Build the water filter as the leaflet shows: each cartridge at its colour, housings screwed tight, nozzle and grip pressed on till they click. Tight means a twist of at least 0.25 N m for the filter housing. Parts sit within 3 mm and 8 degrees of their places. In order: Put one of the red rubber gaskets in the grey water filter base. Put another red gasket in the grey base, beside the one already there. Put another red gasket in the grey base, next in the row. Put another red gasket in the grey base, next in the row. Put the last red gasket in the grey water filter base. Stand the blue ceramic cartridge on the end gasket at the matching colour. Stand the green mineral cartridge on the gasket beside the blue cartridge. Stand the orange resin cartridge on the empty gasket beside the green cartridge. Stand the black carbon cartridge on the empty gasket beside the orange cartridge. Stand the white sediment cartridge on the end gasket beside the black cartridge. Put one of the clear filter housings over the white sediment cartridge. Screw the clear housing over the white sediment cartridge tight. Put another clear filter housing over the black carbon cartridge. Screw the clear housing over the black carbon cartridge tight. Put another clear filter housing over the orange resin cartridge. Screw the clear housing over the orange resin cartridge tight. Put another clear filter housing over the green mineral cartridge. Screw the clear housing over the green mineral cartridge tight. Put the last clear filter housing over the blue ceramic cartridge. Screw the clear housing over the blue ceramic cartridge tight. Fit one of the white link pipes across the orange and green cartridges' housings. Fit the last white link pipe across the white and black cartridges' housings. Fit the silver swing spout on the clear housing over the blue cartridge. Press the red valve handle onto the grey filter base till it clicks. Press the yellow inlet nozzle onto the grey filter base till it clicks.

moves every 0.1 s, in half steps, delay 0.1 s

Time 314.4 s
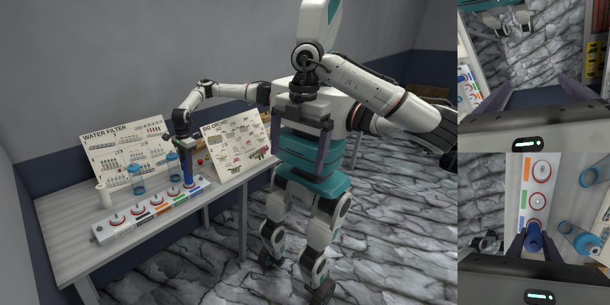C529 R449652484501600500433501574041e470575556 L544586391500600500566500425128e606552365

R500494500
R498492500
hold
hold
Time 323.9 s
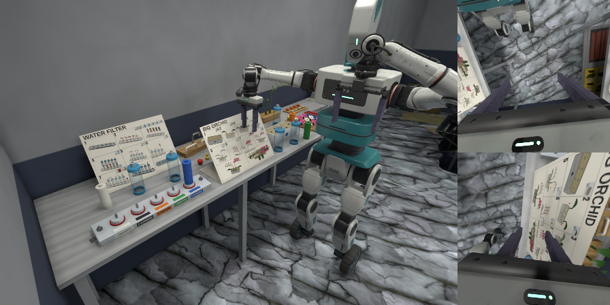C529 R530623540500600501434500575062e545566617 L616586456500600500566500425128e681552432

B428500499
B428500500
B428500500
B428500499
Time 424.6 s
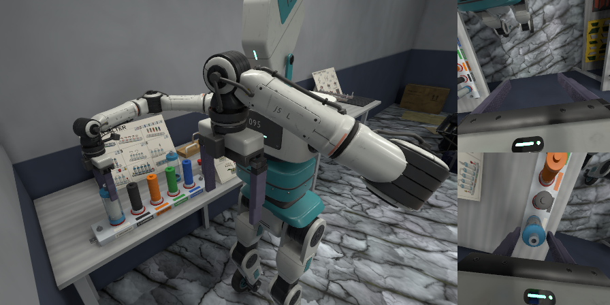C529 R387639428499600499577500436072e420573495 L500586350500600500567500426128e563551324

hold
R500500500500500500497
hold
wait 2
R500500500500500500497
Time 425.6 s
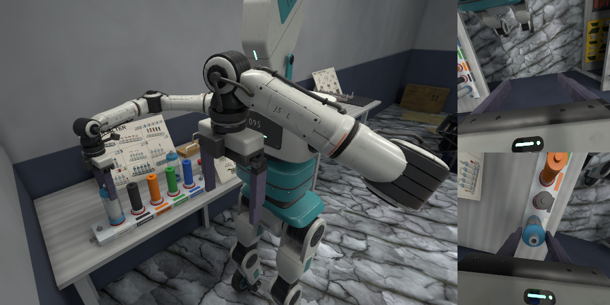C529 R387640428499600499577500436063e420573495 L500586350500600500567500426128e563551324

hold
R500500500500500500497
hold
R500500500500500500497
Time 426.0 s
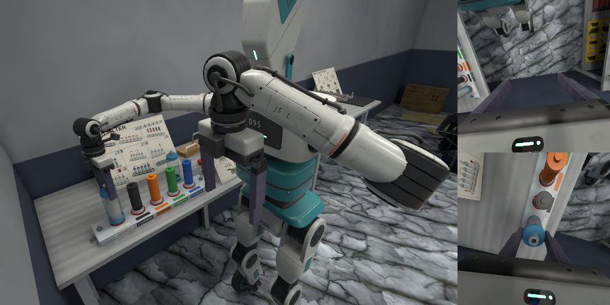C529 R387640428499600499577500436057e420573495 L500586350500600500567500426128e563551324

hold
R500500500500500500497
R500500500500500500497
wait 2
R498502500500512500497
R498502500500524500500
R500502500500526500500
R500502500500530500500
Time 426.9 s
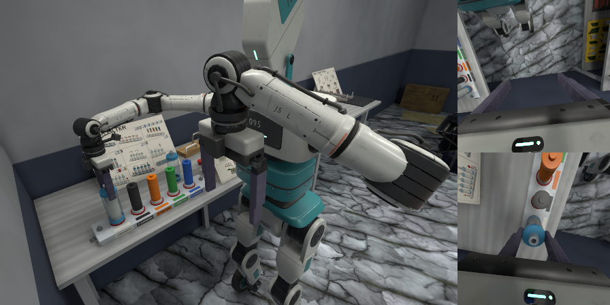C529 R387640428499600499569500428057e420573495 L500586350500600500567500426128e563551324

R500502500500550500500
R500502500500572500500
R500502500500588500500
R500502500500596500500
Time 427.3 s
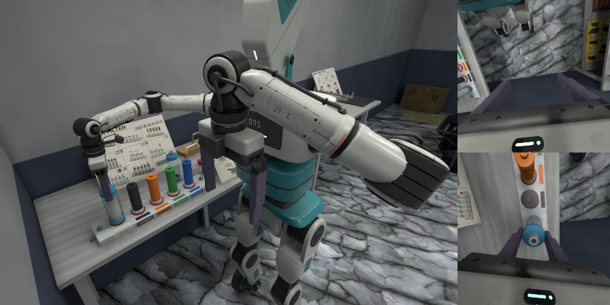C529 R387640428499600500531500405057e420573495 L500586350500600500567500426128e563551324

R500502500500598500500e502494498
R500502500500598500500
R500502500500598500500
R500502500500598500500
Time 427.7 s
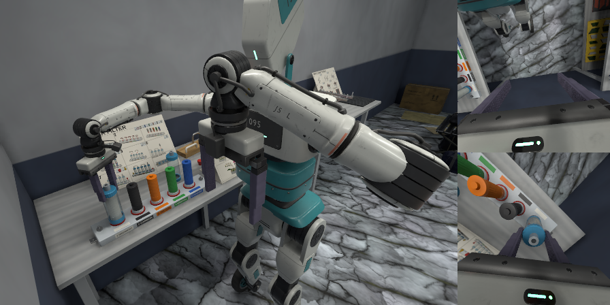C529 R387640428499600501458500409057e420573495 L500586350500600500567500426128e563551324

R500502500500598500500
R500502500500600500500
R500500500500600500500
R500500500500598500500e502496500
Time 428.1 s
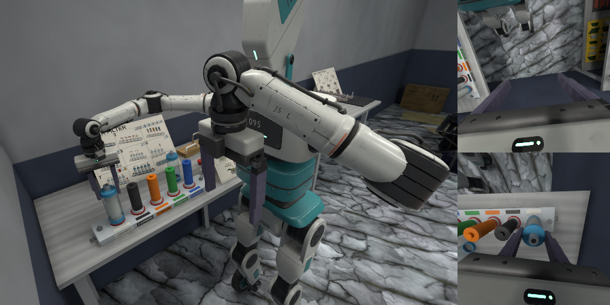C529 R387640428500600501407500464057e420573495 L500586350500600500567500426128e563551324

R500500500500592500500e500494500
R500500500500584500500e500496500
R498500500500572500500
R498500500500558500500
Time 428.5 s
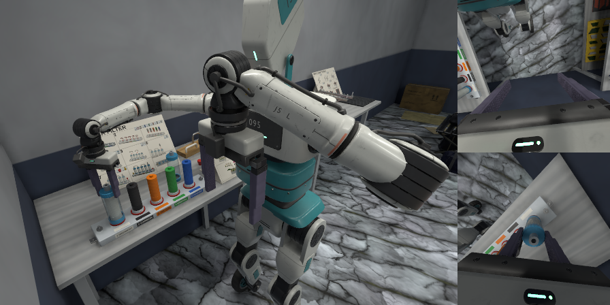C529 R386640428501600501405500530057e420572495 L500586350500600500567500426128e563551324

R498500500500534500500
R498500500500512500500
hold
hold
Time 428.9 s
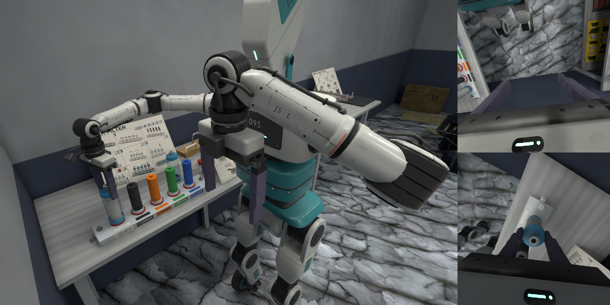C529 R386640428501600501413500550057e420573495 L500586350500600500567500426128e563551324

R498500500500518500500
R498500498500538500500
R498500500500546500500
R498500500500546500500
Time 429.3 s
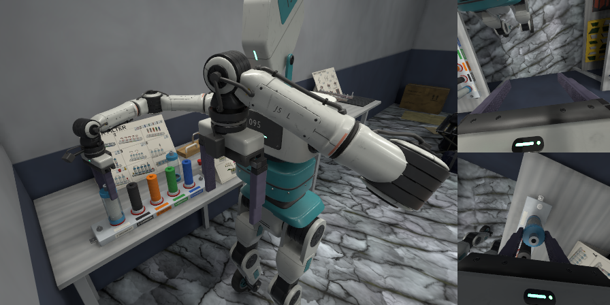C529 R386640428501600501424500565057e420573495 L500586350500600500567500426128e563551324

R498500500500546500500
R498500498500542500500
R498500498500526500500
hold
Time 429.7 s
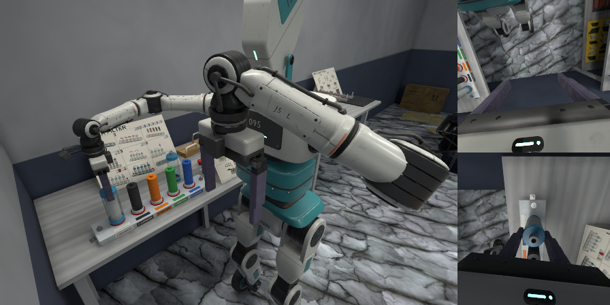C529 R386640428501600500449500586057e420573495 L500586350500600500567500426128e563551324

hold
R498500500500518502500
R498500500500536502500
R498500500500544500500
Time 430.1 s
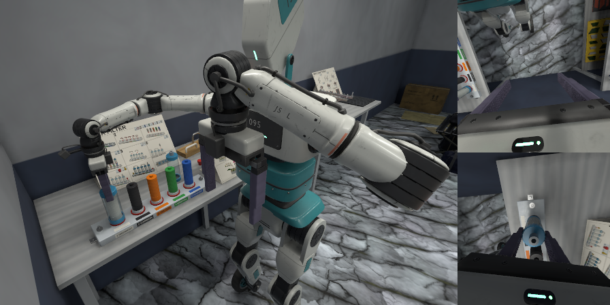C529 R386640428501600500459500591057e420573495 L500586350500600500567500426128e563551324

R498500500500548500500
R498500500500546500500
R498500500500540500500
R498498500500526500500
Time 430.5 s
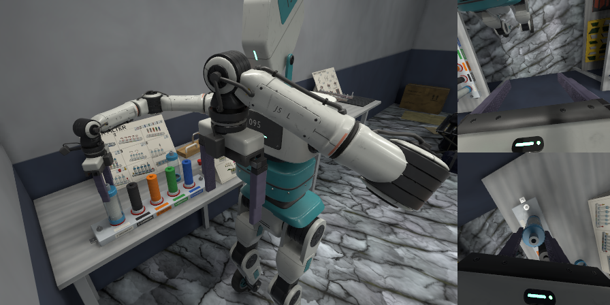C529 R386640428501600500492500600057e420573495 L500586350500600500567500426128e563551324

hold
hold
R498498500500518500500
R498498500500536500500e500492500 Le500502500
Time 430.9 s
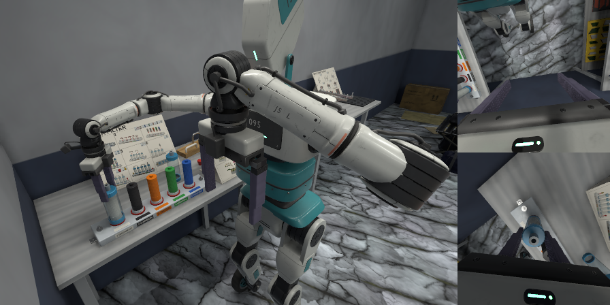C529 R386640428501600500502500600057e420573495 L500586350500600500567500426128e563551324

R498498500500544500500
R498498500500548500500
R498498500500548500500
R498498500500542500500
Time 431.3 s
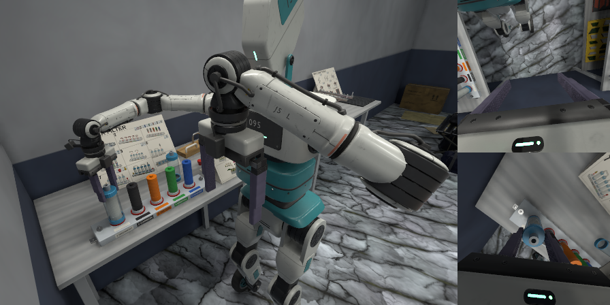C529 R386640428501600499536500593057e420573495 L500586350500600500567500426128e563551324

R498498500500524500500
hold
hold
R498498500500518500500
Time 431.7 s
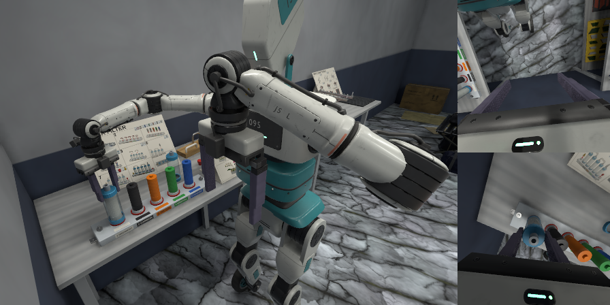C529 R386640428501600499550500587057e420573495 L500586350500600500567500426128e563551324

R498498500500538500500
R498498500500546500500
R498498500500548500500
R498498500500546500500
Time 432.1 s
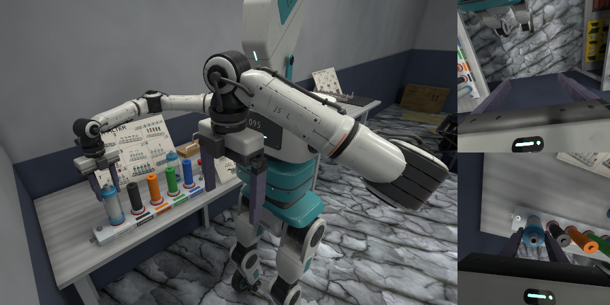C529 R386640428501600499572500569057e420573495 L500586350500600500567500426128e563551324

R498498500500540500500
R498498500500524500500
hold
hold
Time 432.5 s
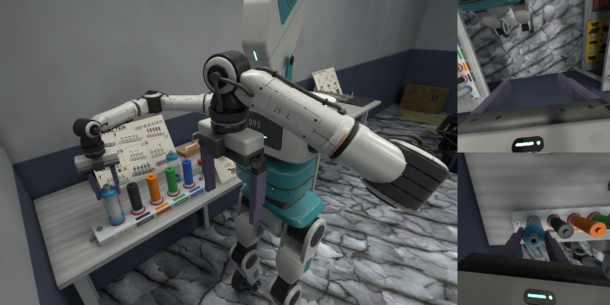C529 R386640428500600499587500550057e420573495 L500586350500600500567500426128e563551324

R498498500500518500500
R498498500500538500500
R498498500500546500500
R498498500500548500500
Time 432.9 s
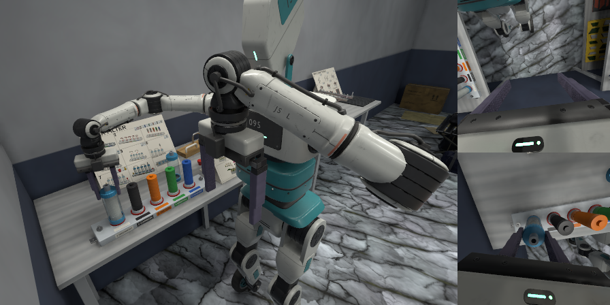C529 R386640428500600499594500533057e420573495 L500586350500600500567500426128e563551324

R498498500500546500500e500492498
R498498500500540500500
R498498500500524500500
hold
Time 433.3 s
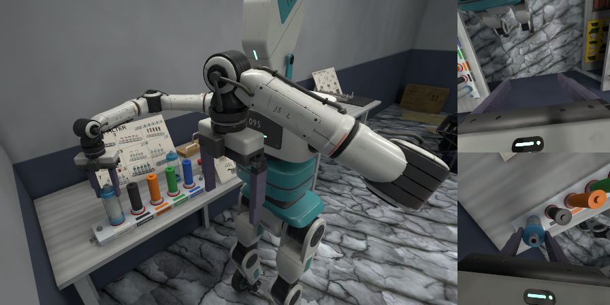C529 R386640428500600499600500502057e420572495 L500586350500600500567500426128e563551324

hold
R498498500500500500514
hold
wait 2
R500498500
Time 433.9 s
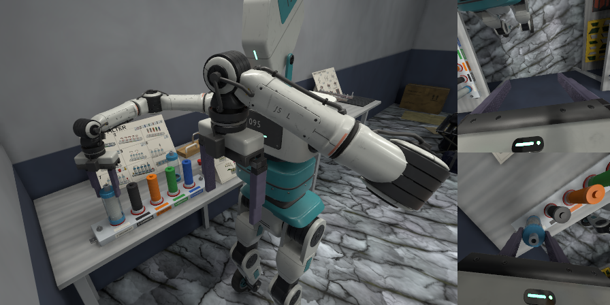C529 R386640428500600499600500500071e420572495 L500586350500600500567500426128e563551324

hold
hold
hold
R500500500500478500500
R500500500500454500500
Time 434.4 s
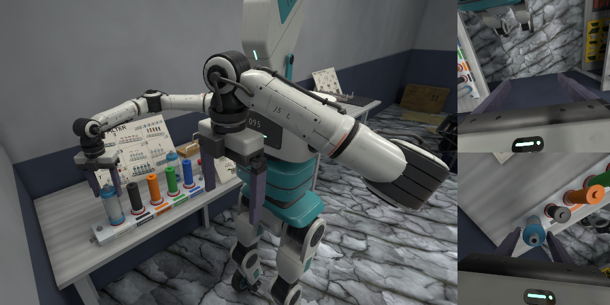C529 R386640428500600499600500507071e420572495 L500586350500600500567500426128e563551324

R500500500500436500500
R500500500500422500500
R500500500500412500500
R500500500500406500500
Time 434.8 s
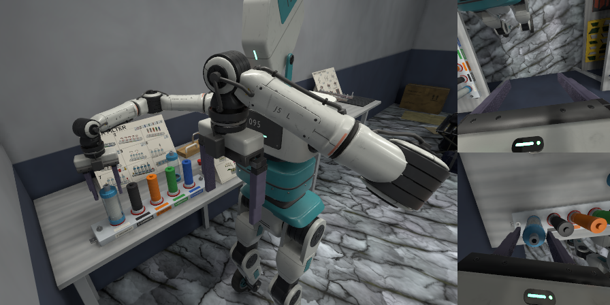C529 R386640428501600499580500560071e420573495 L500586350500600500567500426128e563551324

R500500500500404502500
R500500500500404502500
R500500500500404500500
R500500500500404500500
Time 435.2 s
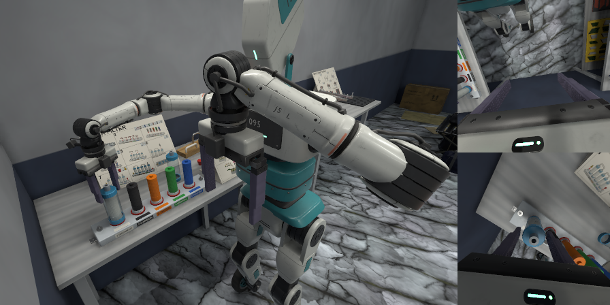C529 R386640428501600500518500598071e420573495 L500586350500600500567500426128e563551324

R500500500500402500500e502494500
R500500500500402500500e500494500
R500500500500404500500e500498500
R500500500500404500500
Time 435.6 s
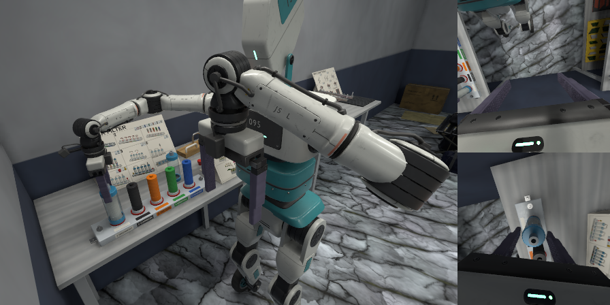C529 R386640428501600500446500584071e420572495 L500586350500600500567500426128e563551324

R500500500500404500500
R500500500500402500500
R500500500500402500500
R500500500500404500500
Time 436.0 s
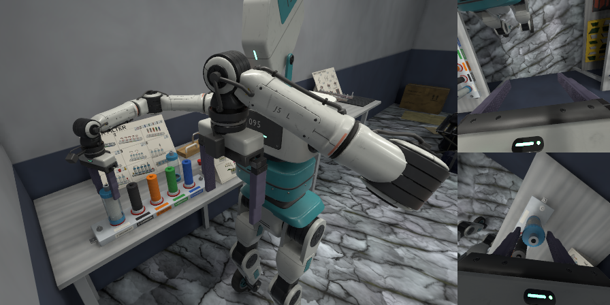C529 R386640427500600501403500525071e420573495 L500586350500600500567500426128e563551324

R500500500500404500500
R500500500500402500500
R500500500500402500500
R500500500500404500500
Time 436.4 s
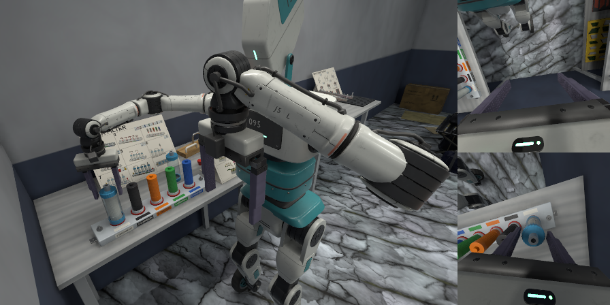C529 R386640427499600501412500452071e420573495 L500586350500600500567500426128e563551324

R500500500500404500500e502494498
R500500502500406500500e500492500
R500500500500414500500
R500500500500428500500
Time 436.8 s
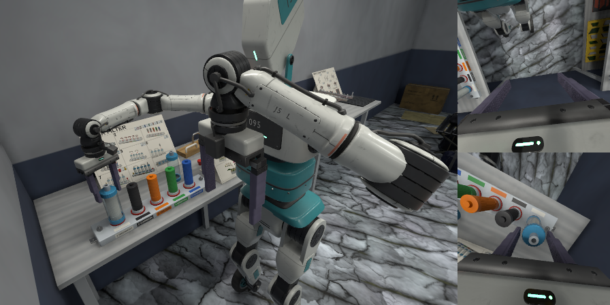C529 R387640428499600500464500407071e420573495 L500586350500600500567500426128e563551324

R500500500502458500500
R500500500502486500500
R500500500500498500500
R500500500
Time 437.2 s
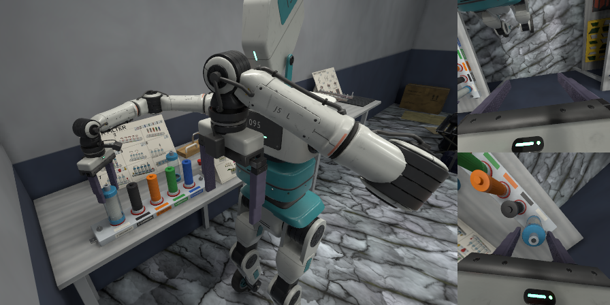C529 R387640428499600500483500401071e420573495 L500586350500600500567500426128e563551324

R500500500500502500497
hold
R500500500500500500500
hold
R500500500500500500497
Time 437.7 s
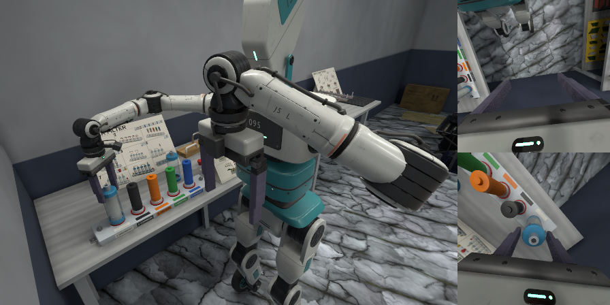C529 R387640428499600500483500402068e420573495 L500586350500600500567500426128e563551324

hold
R500500500500500500497
hold
R500500500500500500497
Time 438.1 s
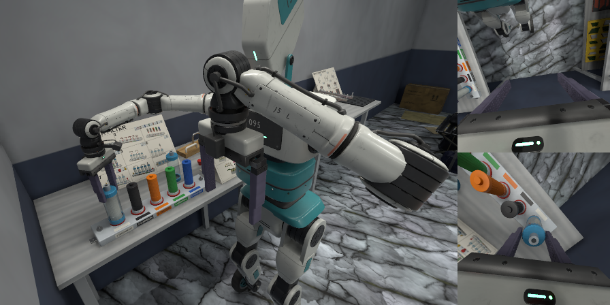C529 R387640428499600500483500402062e420573495 L500586350500600500567500426128e563551324

hold
R500500500500500500497
hold
R500500500500500500497
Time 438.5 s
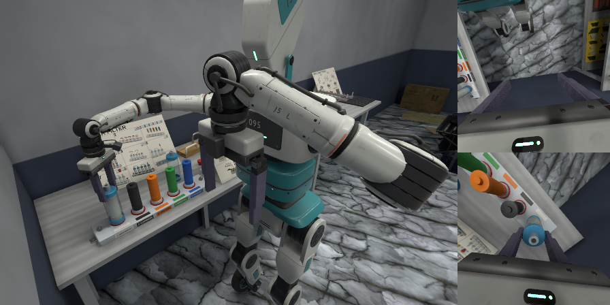C529 R387640428499600500483500402057e420573495 L500586350500600500567500426128e563551324

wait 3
R500500500500512500497
R500502500500522500500
R500502500500520500500
R500502500500516500500
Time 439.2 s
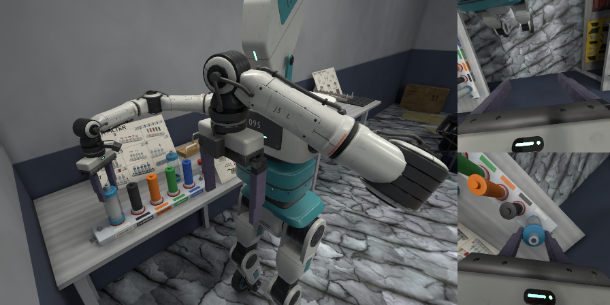C529 R387640428499600500473500404057e420573495 L500586350500600500567500426128e563551324

R500502500500526500500
R500502500500540500500
R500502500500546500500
R500502500500546500500
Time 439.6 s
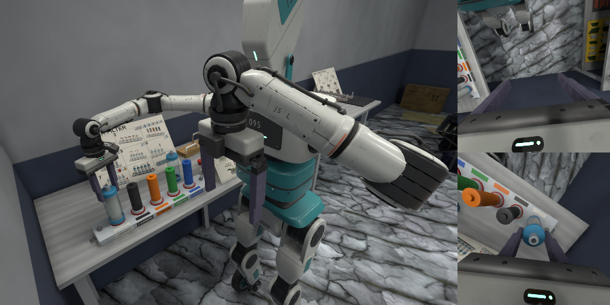C529 R387640428499600501450500413057e420573495 L500586350500600500567500426128e563551324

R500502500500542500500
R500502500500534500500
R500502500500520500500
hold
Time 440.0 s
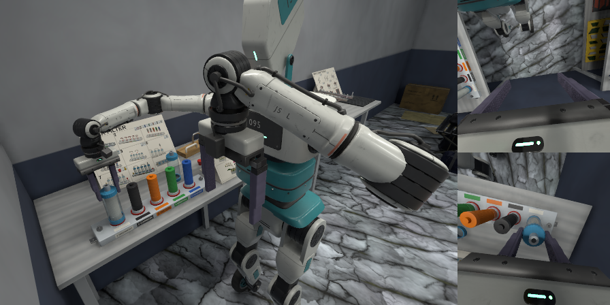C529 R387640428500600501428500431057e420573495 L500586350500600500567500426128e563551324

hold
R500502500500516500500
R500502500500532500500
R500502498500540500500
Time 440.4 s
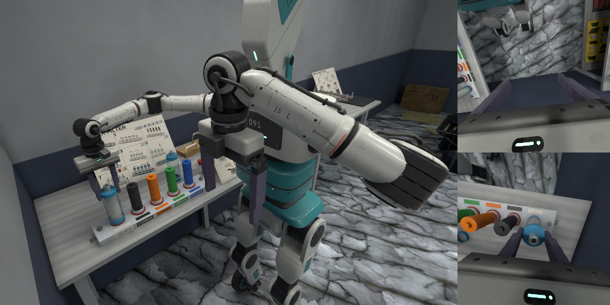C529 R387640428500600501421500438057e420573495 L500586350500600500567500426128e563551324

R500502498500546500500
R500502498500548500500
R500500498500546500500
R500500498500542500500e502492502
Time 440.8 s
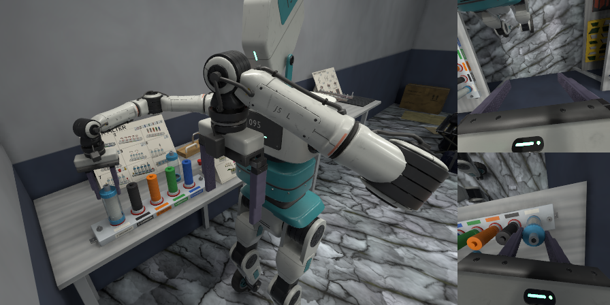C529 R387640428500600501405500469057e420574495 L500586350500600500567500426128e563551324

R500500498500534500500
R500500498500520500500
hold
hold
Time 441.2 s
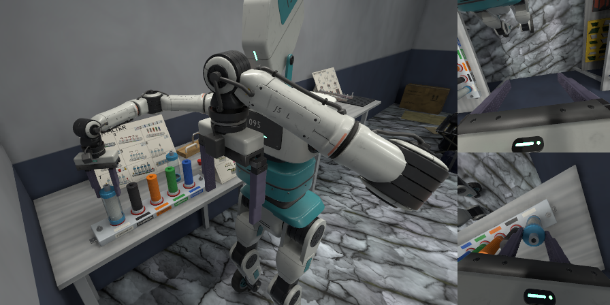C529 R386640428500600501401500490057e420573495 L500586350500600500567500426128e563551324

R498500498500514500500
R498500498500532500500
R498500498500542500500
R498500498500546500500
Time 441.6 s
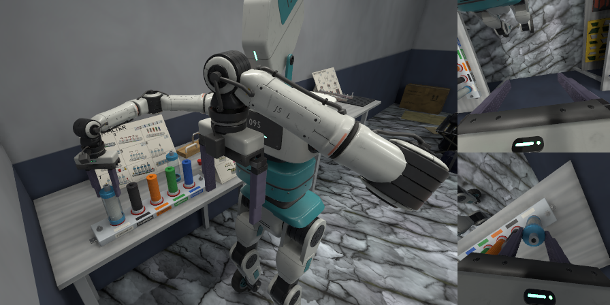C529 R386640428500600501400500506057e420573495 L500586350500600500567500426128e563551324

R498500498500546500500
R498500498500546500500
R498500498500542500500
R498500498500534500500
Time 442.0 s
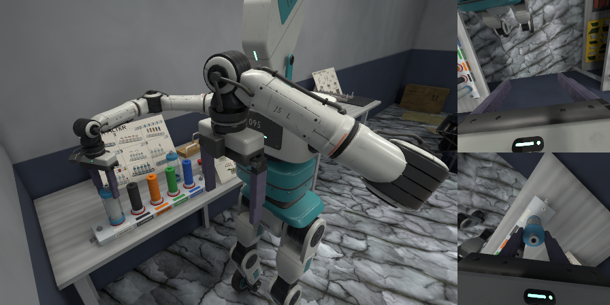C529 R386640428501600501408500540057e420573495 L500586350500600500567500426128e563551324

R498500498500520500500
hold
hold
R498500498500516500500
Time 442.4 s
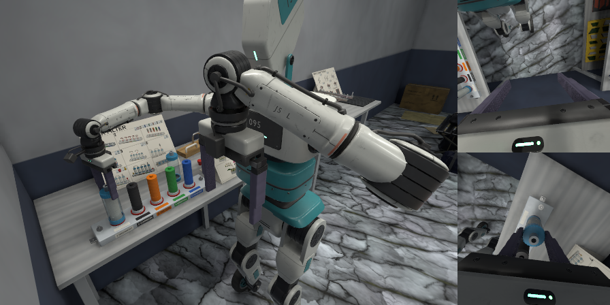C529 R386640428501600501414500552057e420573495 L500586350500600500567500426128e563551324

R498500498500532500500
R498500498500540500500
R498500498500546500500
R498500498500548500500
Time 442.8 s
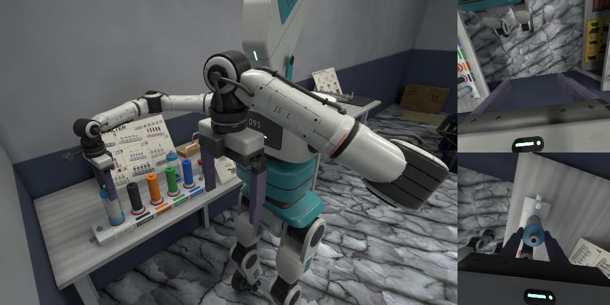C529 R386640428501600500430500571057e420573495 L500586350500600500567500426128e563551324

R498500498500546500500
R498500498500542500500
R498500498500534500500
R498500498500520500500
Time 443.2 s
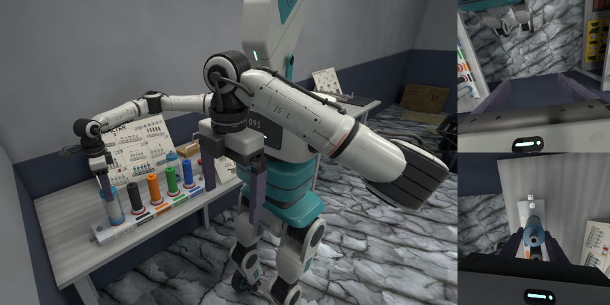C529 R386640428501600500457500590057e420573495 L500586350500600500567500426128e563551324

hold
hold
R498500498500516500500e502492500
R498500498500532500500
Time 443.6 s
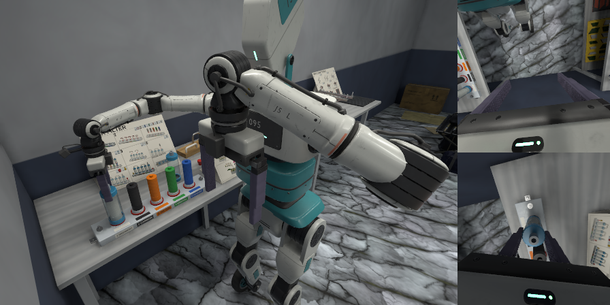C529 R386640428501600500464500593057e420573495 L500586350500600500567500426128e563551324

R498500500500540500500
R498500500500544500500
R498500500500548500500
R498500498500548500500
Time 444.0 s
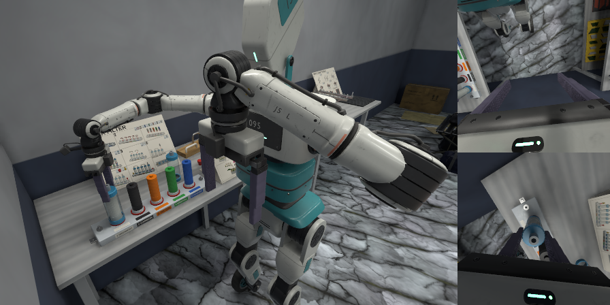C529 R386640428501600500496500600057e420573495 L500586350500600500567500426128e563551324

R498500500500542500500
R498500500500534500500
R498500500500520500500
hold
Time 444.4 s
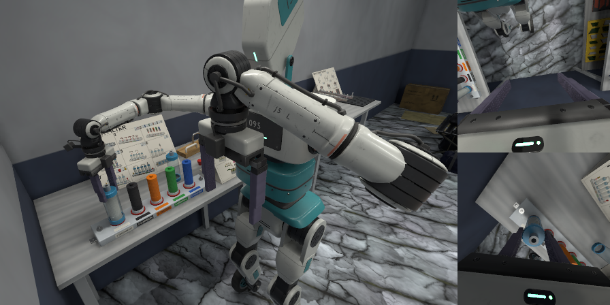C529 R386640428501600500525500597057e420573495 L500586350500600500567500426128e563551324

hold
R498500500500514500500
R498498500500532500500
R498498500500542500500
